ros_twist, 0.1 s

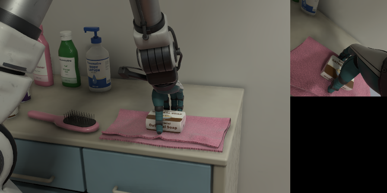R 778 -250 860, 0 0 -100, 100 2 0, 89, tips 15 -6 125, 21 97 126, 4 98 126, -13 97 122. Camera -103 -496 1305, 88 29 -38, 30 -95 -4

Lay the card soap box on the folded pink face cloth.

twist: {linear: {x: 0.006, y: 0.000, z: 0.043}, angular: {x: 0.00, y: 0.00, z: 0.00}}
gripper: {position: 0.074}
thumb: {thumb_x: -0.002, thumb_y: 0.031, thumb_z: 0.003}
index: {index_x: 0.000, index_y: -0.019, index_z: 0.000}
middle: {middle_x: 0.000, middle_y: -0.020, middle_z: 0.000}
ring: {ring_x: 0.000, ring_y: 0.000, ring_z: 0.000}
